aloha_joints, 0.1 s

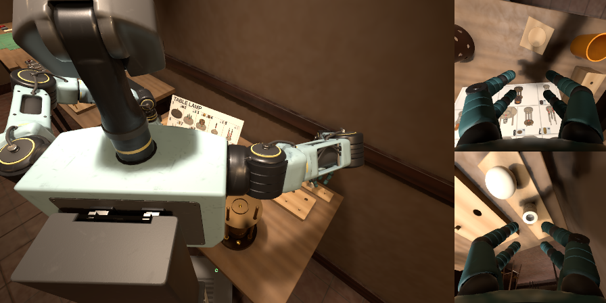R joints 71 66 -111 55 -83 68 -119, 374 -586 76, -27 -10 -96, 34 -94 0, 34, tips 19 -25 131, 19 25 131, -19 25 131, -19 -25 131. L joints 100 35 -121 98 -86 65 117, 479 156 195, 1 2 -100, 54 84 2, 45, tips 19 31 131, 19 -30 131, -19 -31 131, -19 31 131. Torso joints 788. Base. Camera -198 -160 857, 69 0 -72, 2 -100 2
[1.750, 0.619, -2.105, 1.710, -1.502, 1.136, 2.043, 0.41, 0.019, 0.031, 0.131, 0.019, -0.030, 0.131, -0.019, -0.031, 0.131, -0.019, 0.031, 0.131, 1.236, 1.148, -1.943, 0.968, -1.443, 1.189, -2.084, 0.30, 0.019, -0.025, 0.131, 0.019, 0.025, 0.131, -0.019, 0.025, 0.131, -0.019, -0.025, 0.131, 0.788, 0.000, 0.000, 0.000]

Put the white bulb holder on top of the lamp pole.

[1.749, 0.619, -2.104, 1.709, -1.501, 1.136, 2.042, 0.41, 0.019, 0.030, 0.131, 0.019, -0.030, 0.131, -0.019, -0.030, 0.131, -0.019, 0.031, 0.131, 1.233, 1.143, -1.944, 0.962, -1.449, 1.184, -2.095, 0.30, 0.019, -0.025, 0.131, 0.019, 0.025, 0.131, -0.019, 0.025, 0.131, -0.019, -0.025, 0.131, 0.788, 0.000, 0.000, 0.000]
